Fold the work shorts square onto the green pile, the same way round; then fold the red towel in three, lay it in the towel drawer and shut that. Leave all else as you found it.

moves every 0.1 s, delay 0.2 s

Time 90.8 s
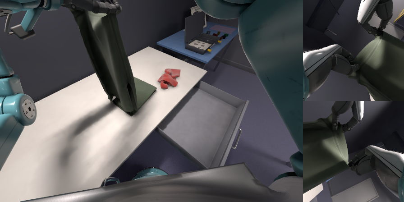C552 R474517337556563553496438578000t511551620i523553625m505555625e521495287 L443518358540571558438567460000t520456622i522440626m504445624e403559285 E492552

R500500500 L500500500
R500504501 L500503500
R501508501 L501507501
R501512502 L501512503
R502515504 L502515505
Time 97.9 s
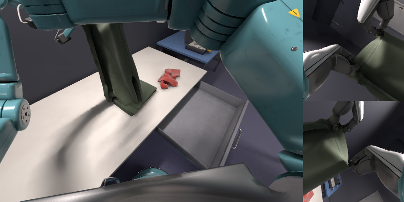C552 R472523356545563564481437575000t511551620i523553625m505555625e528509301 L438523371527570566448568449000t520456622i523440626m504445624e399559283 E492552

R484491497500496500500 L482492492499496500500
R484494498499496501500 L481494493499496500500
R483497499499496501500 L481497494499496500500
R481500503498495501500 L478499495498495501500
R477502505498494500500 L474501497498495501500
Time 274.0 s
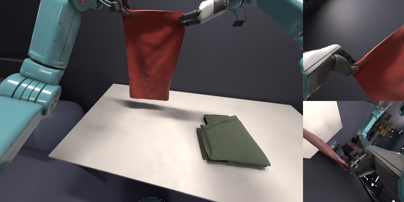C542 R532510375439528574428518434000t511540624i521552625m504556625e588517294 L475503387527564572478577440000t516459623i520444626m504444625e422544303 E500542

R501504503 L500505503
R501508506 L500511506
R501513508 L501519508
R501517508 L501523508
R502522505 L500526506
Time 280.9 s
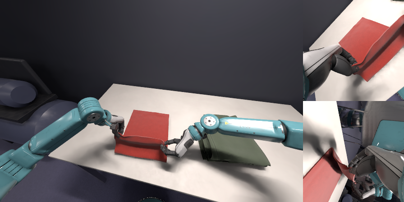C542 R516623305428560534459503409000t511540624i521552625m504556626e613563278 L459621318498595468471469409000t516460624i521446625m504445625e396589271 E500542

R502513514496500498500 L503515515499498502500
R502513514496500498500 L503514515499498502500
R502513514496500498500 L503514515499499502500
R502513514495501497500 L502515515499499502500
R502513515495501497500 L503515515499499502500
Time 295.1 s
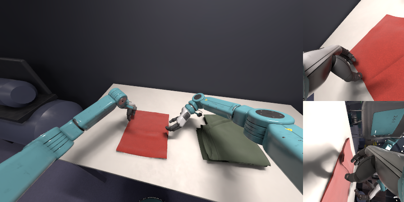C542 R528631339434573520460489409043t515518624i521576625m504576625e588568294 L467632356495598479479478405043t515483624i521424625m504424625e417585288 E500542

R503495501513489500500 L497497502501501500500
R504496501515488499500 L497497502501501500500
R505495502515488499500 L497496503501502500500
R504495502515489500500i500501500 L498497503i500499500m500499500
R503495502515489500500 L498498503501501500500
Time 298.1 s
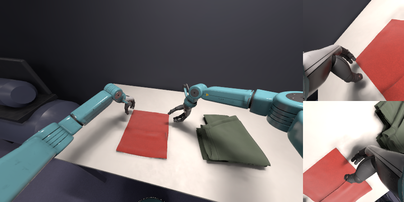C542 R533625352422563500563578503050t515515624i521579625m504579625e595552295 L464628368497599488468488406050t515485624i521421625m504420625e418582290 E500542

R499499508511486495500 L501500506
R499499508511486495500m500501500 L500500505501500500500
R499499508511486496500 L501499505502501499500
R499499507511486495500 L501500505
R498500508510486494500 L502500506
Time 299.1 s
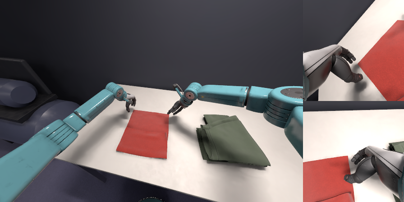C542 R532625360441580489559553561051t515514624i521580625m504580625e591549297 L465628374498600492467492406052t515487624i521420625m504420625e421580292 E500542

R495502509506486490500 L504502505501500500500
R495503508506486491500t500499500i500501500 L503502506502500500500i500499500
R495504508507485491500 L504502506
R494504508507485491500 L505502505
R494504509507485490500 L505503505501500499500
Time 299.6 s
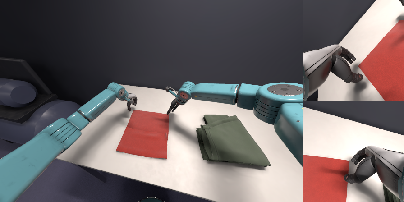C542 R531626364459590485548536580052t515513624i521580625m504580625e584549300 L466629377498600495466494406052t515487624i521420625m504419625e425579293 E500542

R493505508507485490500 L505504505
R493505508507485491500 L505503505
R493506508506485491500m500501500 L506503505501501500500m500499500
R493506508506485490500 L506503505
R492506509507485491500 L506503505501500500500
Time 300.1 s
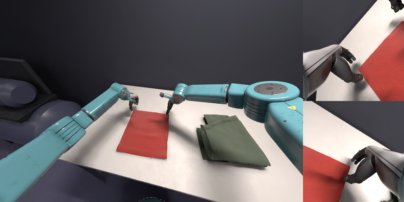C542 R528629368478597488528518594052t515513624i521581625m504580625e578550302 L469631379499600496466495406052t515487624i521419625m504419625e429579295 E500542

R493505508507486491500 L506503505501500500500
R493506507506487492500 L506503505
R495504506505490494500 L505503504501500499500
R496504504504493495500 L503502503501500499500
R498502502502496497500
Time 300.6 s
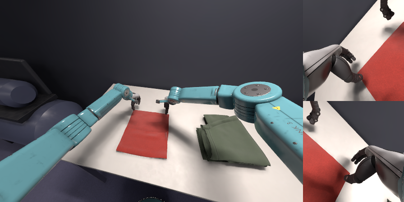C542 R525632373497600495505505600053t515513624i521581625m504581625e571551303 L472632382499600497465497406053t515487624i521419625m504419625e433577296 E500542

hold
hold
hold
R500502500 L500503500
R500505500 L500505500m500501500
R500508500 L500508500
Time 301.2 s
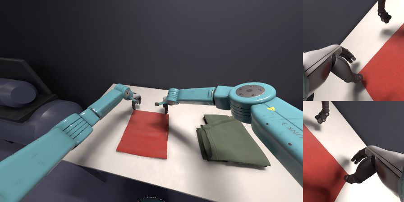C542 R524633373500600498500502600053t515513624i521581625m504581625e570552303 L473633383500600498465498406053t515487624i521419625m504419625e434577296 E500542

R500510500m500499500 L500511500i500501500
R501512500 L500513501
R501513501t500501500i500499500 L500513501t500499500
R501514500 L500512501
R500513500 L500513500
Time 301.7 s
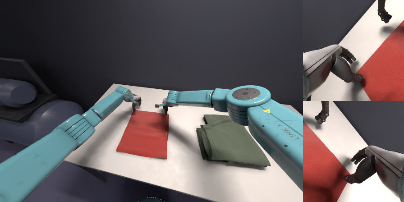C542 R525638374500600497500503600053t515513624i521581625m504581625e569555303 L473638383500600497465497406052t515487624i521420625m504419625e437578296 E500542

R500512500m500499500 L500512500m500501500
R500511500 L500512500
R500509500 L500509501
R501507500 L500506501
L500503500
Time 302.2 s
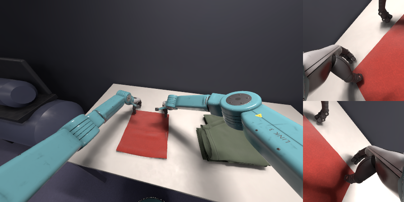C542 R525644374500600497500503600051t515514624i521580625m504580625e567560302 L473644383500600497465497406051t515486624i521420625m504420625e441578296 E500542

hold
R500503501 L500503500
Lt501500501
Rt500501500
Ri500499500 Lt501499500
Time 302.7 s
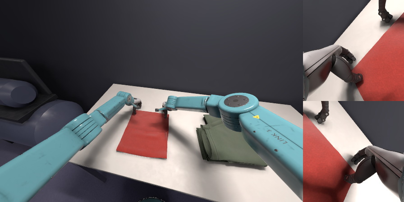C542 R525645374500600497500503600051t515513624i521580625m504579625e566560302 L473645383500600498465498406051t514486624i521420625m504420625e442577297 E500542

R501503498t500507500i500496500m500498500 L499503499t501494499i500504500m500502500
R501503497t501512499i499493499m500496499 L499503498t501498500i500502500
R501503497t501518498i499489499m500493499 L499503497m501500500
R501503498i500491499m500494499 L498503497t501494500i500503500m500502500
R501503498499500500500t501516497i500490498m500493499 L498503497499500501500t501499500i500502500
R500502498t501513497i500491498m500493499 L499503497t501496500i500505500m500505500
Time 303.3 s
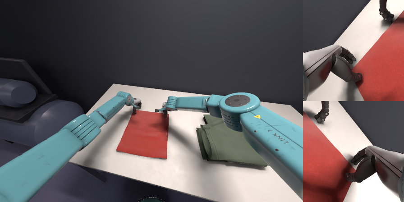C542 R525645373500600497500503600032t516525623i521571624m504574624e567560302 L473645382500600498465498406046t514483624i521422625m504422625e440579296 E500542

R500502498t501510497i500492498m500493499 L499503498i500505500m500505500
R500501498t500507498i500494499m500494499 L498503497t500497500m500505500
R500501498t500503500i500497500m500496500 L498503497t500497500i500504500m500504500
R500501498t500504500i500496500m500496500 L498503497499500500500t500497500i500504500m500504500
R500501498499500500500 L499503497i500504500m500504500
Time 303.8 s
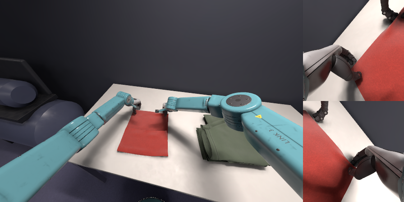C542 R525645371500600496500504600007t517540620i521559622m504564623e568559302 L472645381499600497465497406034t515478624i521429625m504428625e438580295 E500542

R500501497t500506499i500494499m500496500 L498503496t500497500i500505500m500504500
R500501497499500500500t500505499 L498503496499500500500i500505500m500504500
R500501497499500500500t500507498i500493498m500495499 L498503497t500498501i500505500m500504500
Rt500508498i499492498 L498503497498500501500t500498501i500505500m500505500
R501501498498500500500t500509497m500495499 L498503497t500498501i500505500m500505500
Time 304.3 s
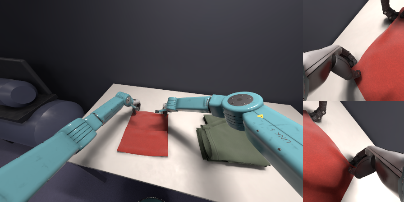C542 R525645370500600495500505600003t517541621i521558624m504561624e569559302 L472645380499600496465496406023t515473624i521435625m504434625e436581294 E500542

R501502497i499491497 L498503497498500501500t500497500i500504500m500505500
R501502497498500500500t501510497i500490497m500495499 L498503497t500496500i500505500m500505500
R500502497498500500500t501510496m500495498 L498503497498500501500t500496500
R500502497498500500500t501511496 L498503497498500501500t500497500i500506500m500505500
R500502497i499490496m501494498 L499503497t500497500i500506500m500505500
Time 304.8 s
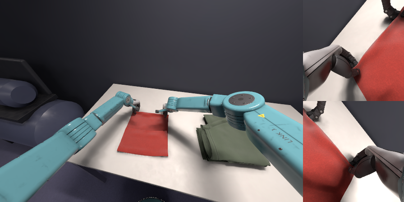C542 R525645369500600493500507600002t517541622i521558624m504559624e569558302 L471645379498600494465493407010t515467624i521442626m504442625e436581295 E500542

L499503497t500497501i500506500m500505500
Lt500496500i500507499m500506500
Rt501512496 Lt500494500i500507498m500506499
Lt500498500i499504499m500508499
Lt501489497i498509497m500505497
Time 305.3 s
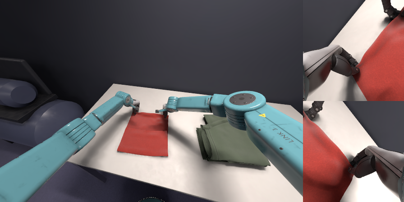C542 R525645368499600492500508600002t517541622i520558624m505558625e570558302 L471644378497600493465492407003t515465625i522447626m504447627e435581294 E500542

Ri500489496 Lt502481493i498515494m501508495
Lt502475490i498519492m501509494
hold
L499504499
Rt500512495m500494498
R500502499 L498503499
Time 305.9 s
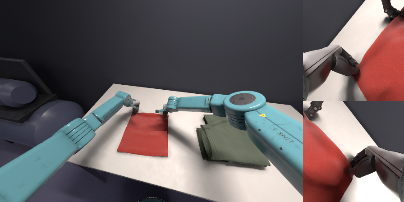C542 R525645368499600492500508600002t517541622i520558625m505558625e570558302 L471644378497600492465492407001t514465625i520449626m504448626e435581294 E500542

R500500499 L498501499
R500497500i500488496 L498498499
R501493500 L499495500e494497501
R500490500t500513495 L499491500
R500489500m500494497 L499488500
R500489500 L500489499
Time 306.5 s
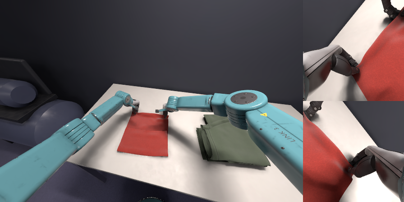C542 R525643367500600492500508600002t517540623i521557625m504557625e571556302 L471643377497600492465491407001t514465625i520449626m504448626e433580294 E500542

R500488499i499489496 L500489499
R500488498t501515494 L499489498
R500489497 L499489497
R499491496 L499491496
R499493496 L499493496
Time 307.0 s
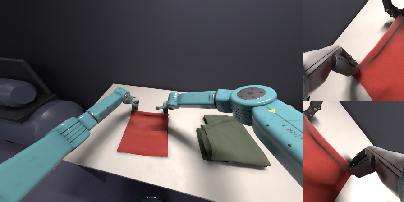C542 R525637367500600492500508600001t517539623i521556625m504556624e573552302 L471637377497600492465492407001t514465625i520449626m504448626e430580294 E500542

R500495498 L499495497
R500497499
hold
hold
hold
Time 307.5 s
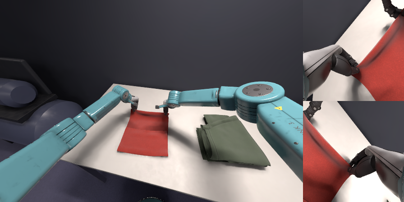C542 R524634366500600492500508600001t517539623i521556625m504555624e574550302 L470634375497600492465491407001t514465625i520449626m504448626e428580294 E500542

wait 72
R500497498 L500496497
R500493495 L499492494501499499500
R499489492 L498489489
R498488489501500500500 L497487486502499499500
R498487487 L497485483
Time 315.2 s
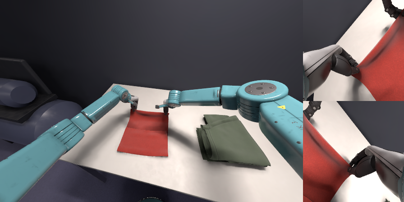C542 R524632364500600492500508600001t517539623i521556625m504555624e576548302 L470631373498600493466493406001t514465625i520449626m504448626e424581292 E500542

R498487485501500500500 L497485481502500499500
R498488484 L496487480503500499500
R498489482501500501500 L496489479503499499500
R497490480501500501500 L496489478502499499500
R497490479 L496489477502499498500
